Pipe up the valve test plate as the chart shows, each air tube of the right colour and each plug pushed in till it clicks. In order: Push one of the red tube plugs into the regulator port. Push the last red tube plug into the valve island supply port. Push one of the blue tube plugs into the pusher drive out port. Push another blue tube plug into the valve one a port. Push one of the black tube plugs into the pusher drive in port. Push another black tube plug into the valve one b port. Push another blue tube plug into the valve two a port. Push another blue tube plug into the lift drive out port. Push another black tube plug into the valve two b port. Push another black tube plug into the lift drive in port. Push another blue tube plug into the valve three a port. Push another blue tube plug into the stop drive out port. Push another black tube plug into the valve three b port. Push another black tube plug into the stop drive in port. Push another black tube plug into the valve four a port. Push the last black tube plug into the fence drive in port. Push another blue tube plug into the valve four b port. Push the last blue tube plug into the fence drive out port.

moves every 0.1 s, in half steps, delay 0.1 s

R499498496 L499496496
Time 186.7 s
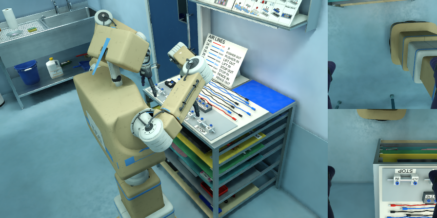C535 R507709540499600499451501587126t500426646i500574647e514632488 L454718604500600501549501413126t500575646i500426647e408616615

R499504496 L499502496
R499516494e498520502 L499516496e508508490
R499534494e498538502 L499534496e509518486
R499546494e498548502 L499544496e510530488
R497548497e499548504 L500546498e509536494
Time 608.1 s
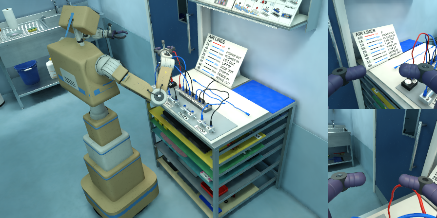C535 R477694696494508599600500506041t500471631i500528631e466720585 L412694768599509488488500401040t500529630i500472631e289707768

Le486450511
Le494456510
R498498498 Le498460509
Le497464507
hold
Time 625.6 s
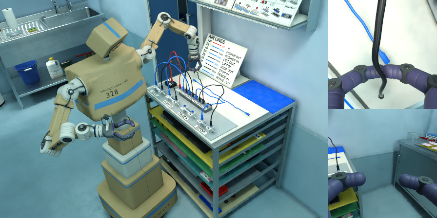C535 R442710510599508507507500400041t500471631i500528631e330735520 L529763725501600491400501496000t500508630i500496631e480664733

L487540505
L487540507
L488540509
L490534508
L494526508
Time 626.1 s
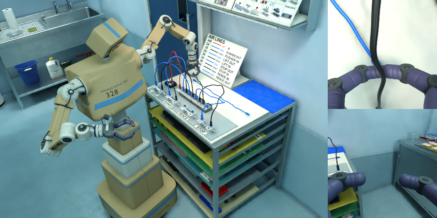C535 R442710510599508507507500400041t500471631i500528631e330735520 L525775726501600491400500496000t500507630i500497630e481669735

L495516505
L497510505
L497504503500500500500t500498497i500505494
Lt500510501i500488499
Lt500518500i500477500
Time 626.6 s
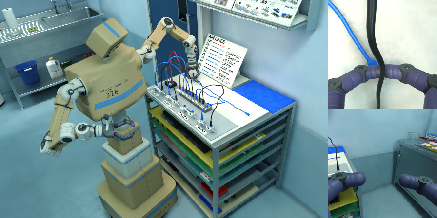C535 R442710510599508507507500400041t500471631i500528631e330735520 L525781728501600491400500496000t500508630i500497630e482672735

Lt500519501
Li500484501
L498498500i500492501
hold
hold
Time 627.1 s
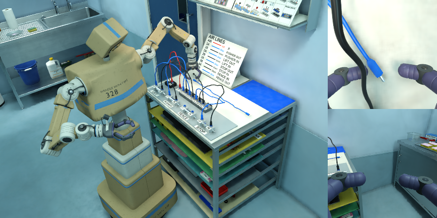C535 R442710510599508507507500400041t500471631i500528631e330735520 L524781728501600491400500496038t500528630i500474630e482672735

hold
L496494501
L496488509
L496482519
L494478538
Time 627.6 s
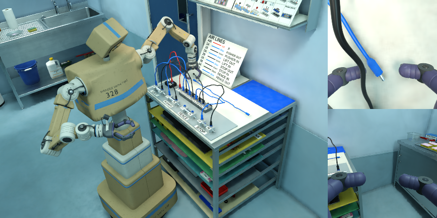C535 R442710510599508507507500400041t500471631i500528631e330735520 L524780728501600491400500496040t500529630i500472631e482671735

L494478555502500500500
L496484562504500501500
L498488564
L500492553504500499500
L499492543
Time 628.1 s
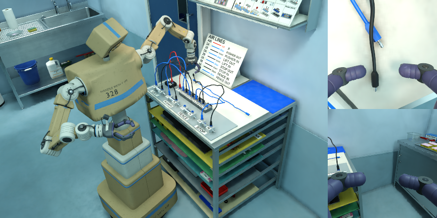C535 R442710510599508507507500400041t500471631i500528631e330735520 L524776742500600492400500496040t500529630i500472631e481670735

L496494530
L497496521502500500500
L497496513
hold
hold
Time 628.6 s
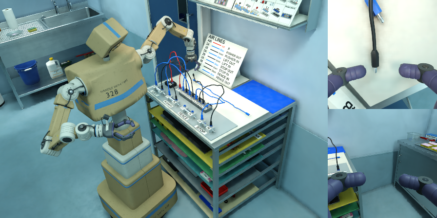C535 R442710510599508507507500400041t500471631i500528631e330735520 L524775750501600494400500496040t500529630i500472631e481670735

hold
L508518500500504500500t500493500i500505500
L516536500500506500500
L512538499i500505500
L504532499i500505500
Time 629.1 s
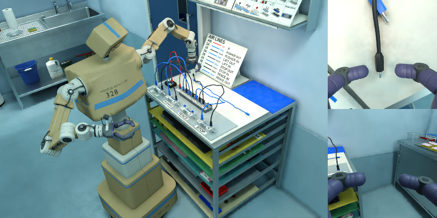C535 R442710510599508507507500400041t500471631i500528631e330735520 L526781750500600494400500499030t500523630i500476631e484674735

L498524500t500499500i500504500
L496520501t500503500i500501500
L498512500500502498500t500500499i500505498
L498506500t500498500i500501500
Lt500497499i500505498
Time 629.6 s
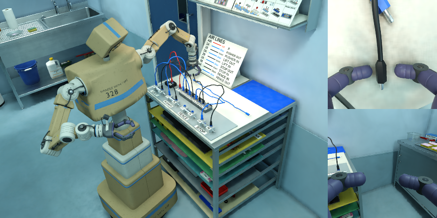C535 R442710510599508507507500400041t500471631i500528631e330735520 L527787750501600494400501500025t500523629i500481630e487678735

L496498501t500500501i500499501
Lt500496501i500504501
Li500504501
Lt500496500
Lt500496500i500505500
Lt500496500i500505500
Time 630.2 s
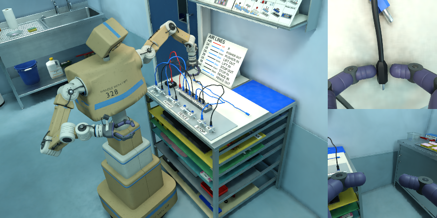C535 R442710510599508507507500400041t500471631i500528631e330735520 L527787751501600494400501500015t500517630i500485631e487679735

Li500505500
Lt500500499i500503498
Lt500497496i500509494
Lt500493495i500513491
Lt500492495i500513492
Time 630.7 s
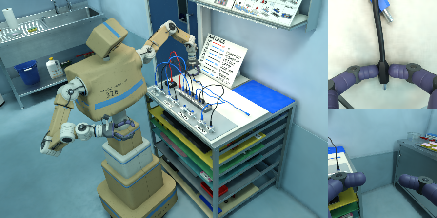C535 R442710510599508507507500400041t500471631i500528631e330735520 L527787751501600494400501500010t500515630i500489630e487679735

L498496500t500491496i500513493
R496494499 L498492502
R496480501e500482500 L500480502t500492497e504484499
R496462501e500464500 L500464500i500514492e504468499
R496450501e502454500 L498452500e500458500
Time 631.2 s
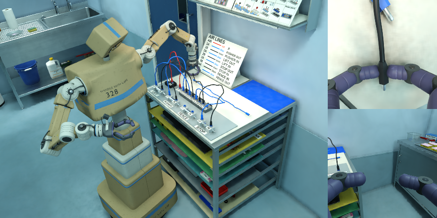C535 R442708510599508507507500400041t500471631i500528631e330733519 L527785751501600494400501500007t500513628i500490630e487677735

R496446499e503452497 L496446501e496454501
R498448498e503452497 L498446500e496454501
R498458500e502458500 L498454498e500460500
R498468500e499466504 L498466498e504468499
Re497480507
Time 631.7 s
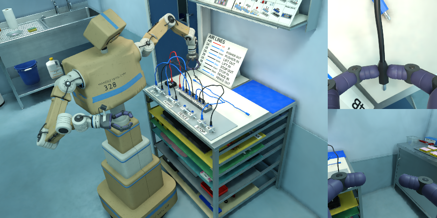C535 R442695509599508507507500400041t500471631i500528631e330721519 L527773751501600494400501500007t500513628i500490630e486665735

R496496501
hold
hold
hold
hold
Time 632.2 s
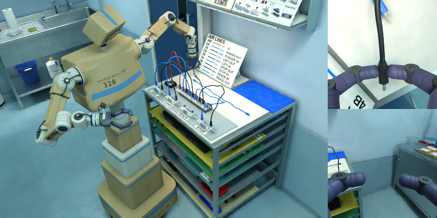C535 R442694510599508507507500400041t500471631i500528631e330719520 L527771751501600494400501500007t500513628i500490630e487663735

L496494501
L496486501t500491495i500518488
L498474500t500490495
L497454497t500489495i500519487
L498436492498500500500
